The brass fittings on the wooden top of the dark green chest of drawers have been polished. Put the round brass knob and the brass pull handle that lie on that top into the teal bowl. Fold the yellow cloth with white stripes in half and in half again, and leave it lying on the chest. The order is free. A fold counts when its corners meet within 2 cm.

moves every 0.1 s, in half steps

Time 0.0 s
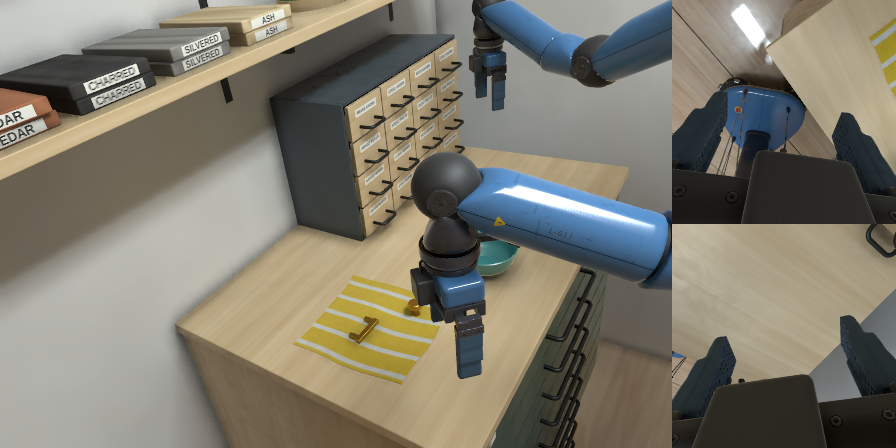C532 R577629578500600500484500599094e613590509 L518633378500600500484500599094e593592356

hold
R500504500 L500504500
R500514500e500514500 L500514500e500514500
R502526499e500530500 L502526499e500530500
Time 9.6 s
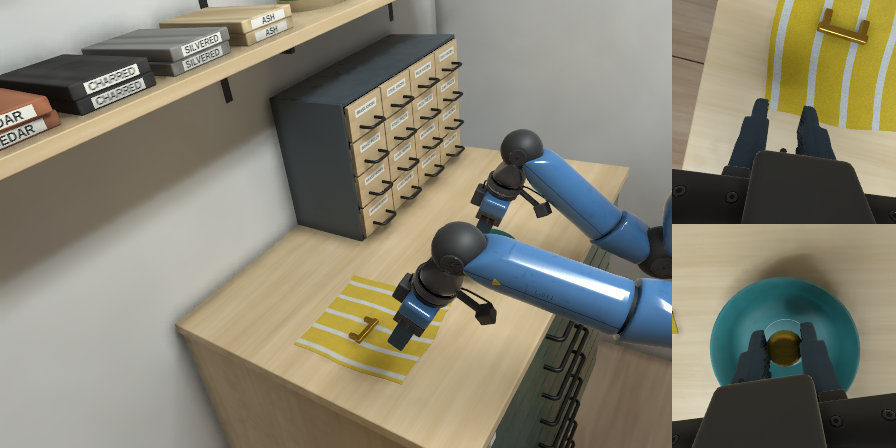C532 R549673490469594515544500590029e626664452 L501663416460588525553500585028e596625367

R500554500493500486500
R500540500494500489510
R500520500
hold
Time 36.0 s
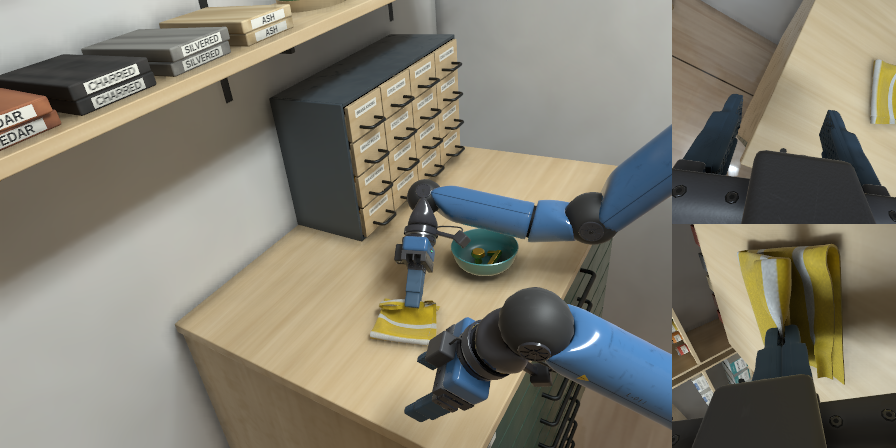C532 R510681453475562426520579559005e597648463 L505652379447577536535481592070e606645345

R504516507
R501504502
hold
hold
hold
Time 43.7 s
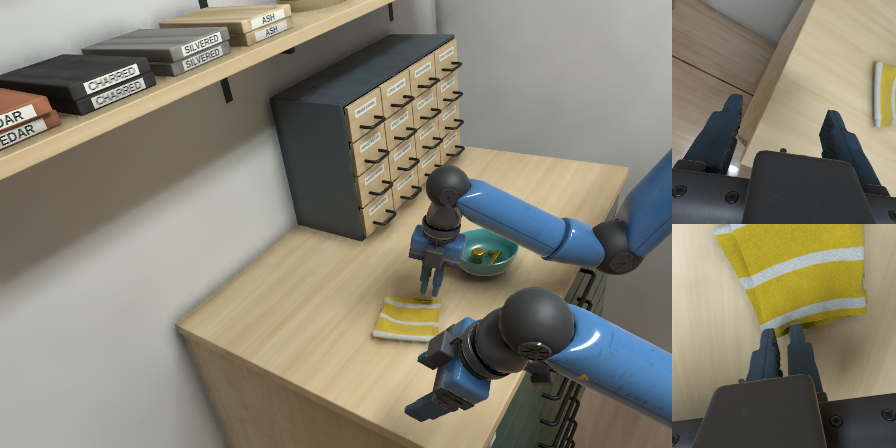C532 R519677457483599502407484533012e601654447 L505652379446576536535481592070e606645345

R496548502497496477500
R501542506496500479500
R504536507498500483500
R505528509498500488500
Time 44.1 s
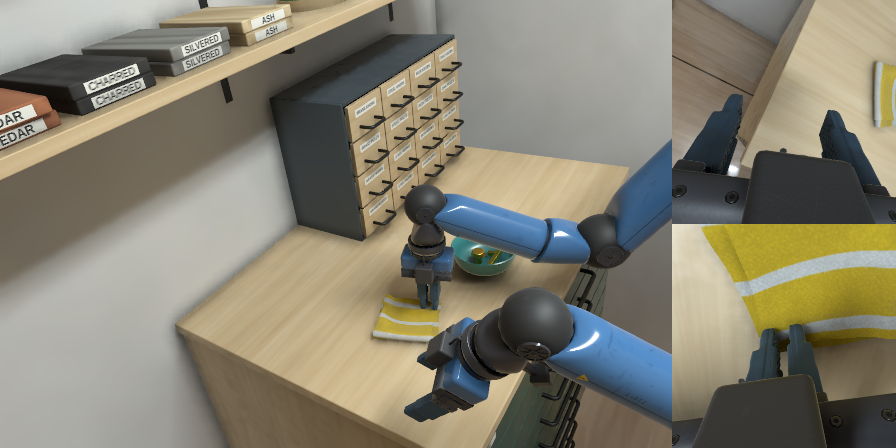C532 R519686458499600500405499532012e596651448 L505652379447577536535481592070e606645345

R504514507499500494500
hold
hold
R501508502
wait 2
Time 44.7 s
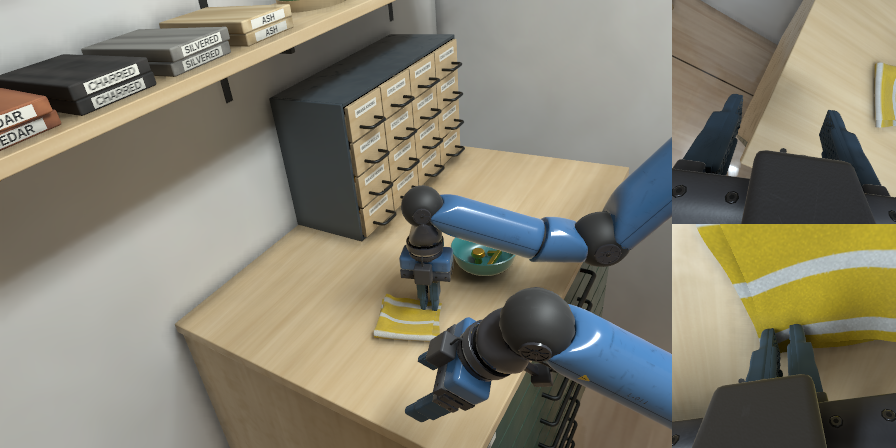C532 R519686459500600499405500532012e595650448 L506652379446576536535481592070e606645345

R501486502503500510500
R504464503504502521505
R514440502504506529500
R527428500503514537524
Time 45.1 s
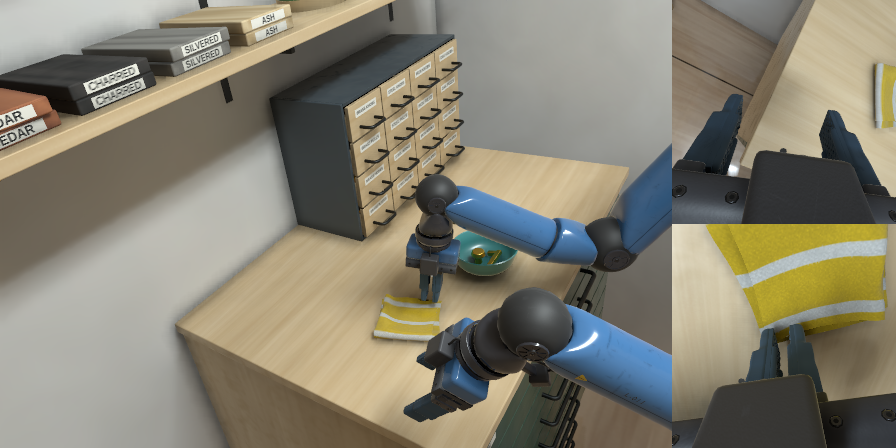C532 R520679459486599502407486534012e600654448 L505653379447577536535481592070e606645345

R531442500499530532500
R532462501491544522538
R532474501486552516500
R532478501483554515540
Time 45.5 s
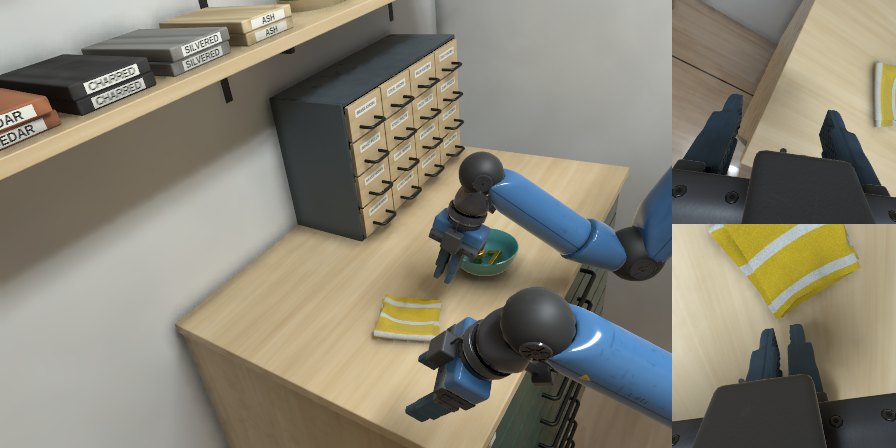C532 R527669459468595505426472561019e611659447 L506652379446576536535481592070e606645345

R533478503483552515540
R535476502483550515540
R534476500483548515528
R531478500484542513518
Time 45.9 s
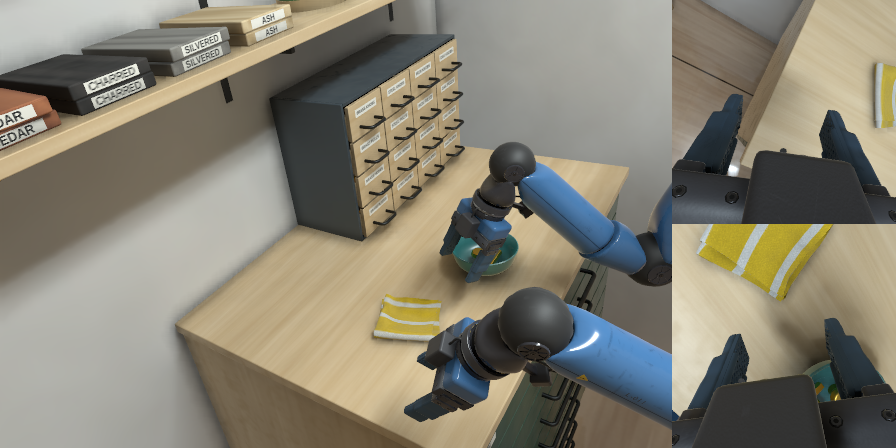C532 R535664460458591507459474587075e619663446 L505652379447577536535481592070e606645345

R522484500487532509500
R514490502490522507500
R507496501495512503500
hold
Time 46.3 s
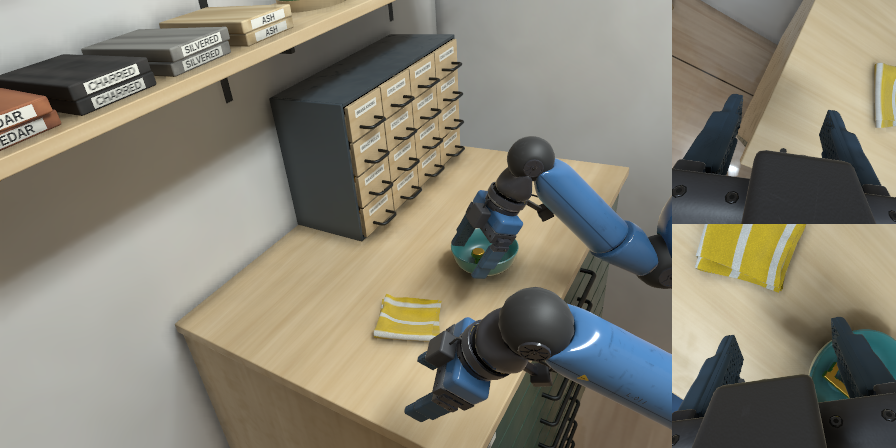C532 R538661460455589508477480595080e622664445 L505652379447577536535481592070e606645345

hold
hold
hold
hold
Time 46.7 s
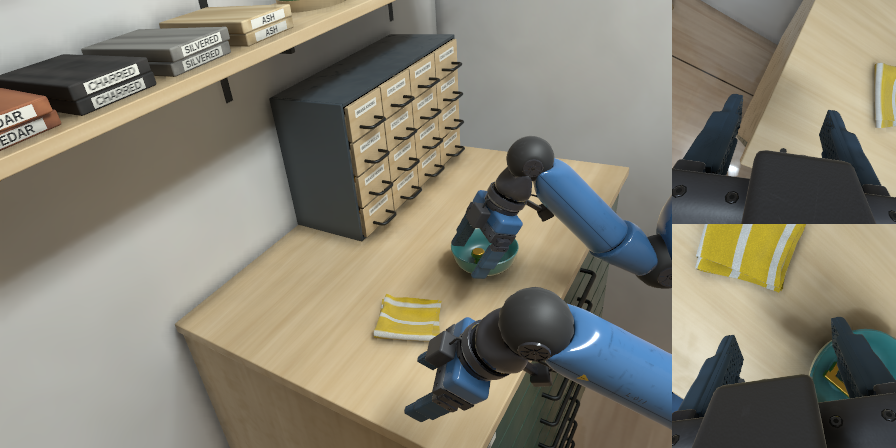C532 R538661460455589508477480595080e622664445 L505652379447577536535481592070e606645345

hold
hold
hold
hold
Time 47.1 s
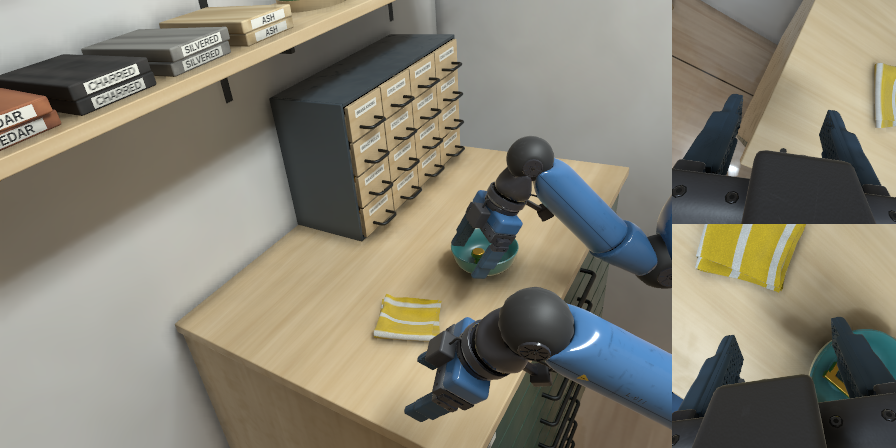C532 R538661460455589508477480595080e622664445 L505652379447577536535481592070e606645345

done
